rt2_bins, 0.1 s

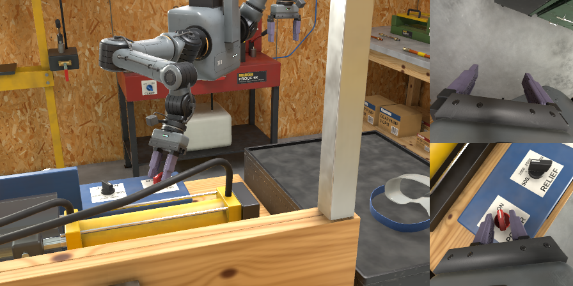R 273 -780 969, -1 -58 -82, -100 3 0, 34. L 320 6 1210, 0 -5 -100, -64 -76 4, 94. Base. Camera 1020 -1823 1581, -45 81 -38, 88 47 -2

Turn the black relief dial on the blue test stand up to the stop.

0 128 128 129 128 128 128 150 128 128 128 128 128 128 0 128 128 128
